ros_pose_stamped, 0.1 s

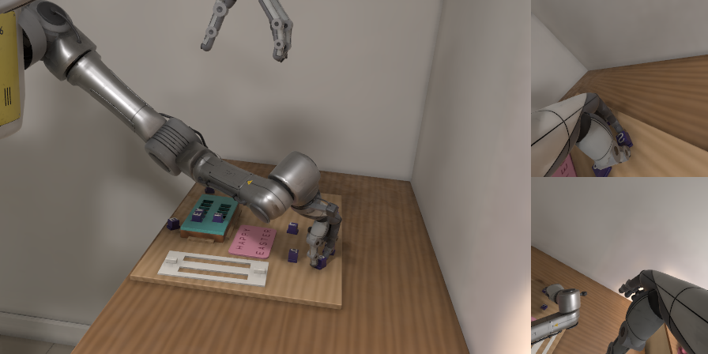R 630 5 1322, 0 0 -100, 100 0 0, 104, tips 9 -10 133, 25 112 135, 7 113 135, -11 113 131. L 769 217 876, 0 0 -100, -38 -92 0, 14, tips 15 -29 134, 16 -72 135, 7 -47 80, -11 -43 71. Base. Camera 901 -885 1431, -22 92 -33, 96 27 9
right_pose: {position: {x: 0.6300, y: 0.0048, z: 1.3215}, orientation: {x: -0.707, y: -0.707, z: 0.001, w: 0.000}}
right_gripper: {position: 0.1037}
right_thumb: {thumb_x: 0.0088, thumb_y: -0.0099, thumb_z: 0.1331}
right_index: {index_x: 0.0249, index_y: 0.1122, index_z: 0.1349}
right_middle: {middle_x: 0.0065, middle_y: 0.1127, middle_z: 0.1353}
right_ring: {ring_x: -0.0114, ring_y: 0.1131, ring_z: 0.1314}
left_pose: {position: {x: 0.7689, y: 0.2168, z: 0.8756}, orientation: {x: -0.981, y: 0.195, z: 0.002, w: 0.001}}
left_gripper: {position: 0.0141}
left_thumb: {thumb_x: 0.0150, thumb_y: -0.0291, thumb_z: 0.1343}
left_index: {index_x: 0.0162, index_y: -0.0723, index_z: 0.1352}
left_middle: {middle_x: 0.0071, middle_y: -0.0466, middle_z: 0.0801}
left_ring: {ring_x: -0.0110, ring_y: -0.0434, ring_z: 0.0714}
base: {forward: 0.0000, left: 0.0000, turn_left: 0.000}

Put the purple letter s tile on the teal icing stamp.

right_pose: {position: {x: 0.6299, y: 0.0051, z: 1.3216}, orientation: {x: -0.707, y: -0.707, z: 0.001, w: 0.000}}
left_pose: {position: {x: 0.7688, y: 0.2167, z: 0.8756}, orientation: {x: -0.981, y: 0.195, z: 0.002, w: 0.000}}
left_gripper: {position: 0.0091}
left_thumb: {thumb_x: 0.0160, thumb_y: -0.0341, thumb_z: 0.1343}
left_index: {index_x: 0.0162, index_y: -0.0683, index_z: 0.1352}
left_middle: {middle_x: 0.0070, middle_y: -0.0467, middle_z: 0.0795}
left_ring: {ring_x: -0.0110, ring_y: -0.0434, ring_z: 0.0711}
